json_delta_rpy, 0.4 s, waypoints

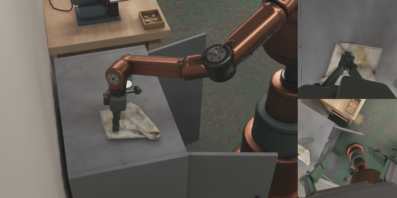R 502 94 1326, 0 0 -100, 0 -100 0, 138. L 487 739 922, 8 7 -99, 65 -76 0, 0. Camera -309 1710 2177, 41 -62 -67, -85 -53 -3

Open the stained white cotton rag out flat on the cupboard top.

{"right": {"position": {"x": 0.1, "y": 0.1, "z": 0.0}}, "left": {"position": {"x": -0.6, "y": 1.6, "z": 16.6}, "grip": 0.20}}
